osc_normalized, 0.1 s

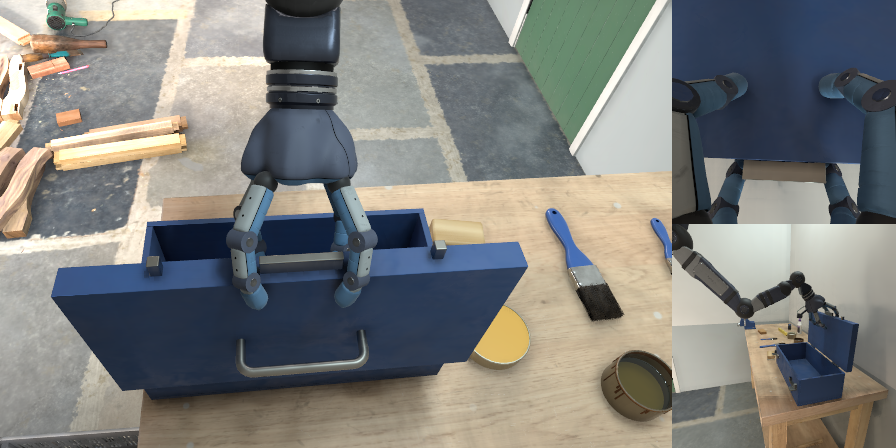R 510 -367 309, 52 -38 -77, 85 31 43, 87, tips 0 -52 146, 50 0 147, 0 51 147, -52 1 147. Base. Camera 707 -506 706, -45 41 -79, 60 79 6

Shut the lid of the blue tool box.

[-0.124, 0.068, -0.004, -0.040, -0.061, -0.007, 0.35, 0.000, 0.038, -0.010, -0.057, 0.000, -0.021, -0.004, -0.060, -0.020, 0.059, -0.002, -0.020, 0.000, 0.000, 0.000]
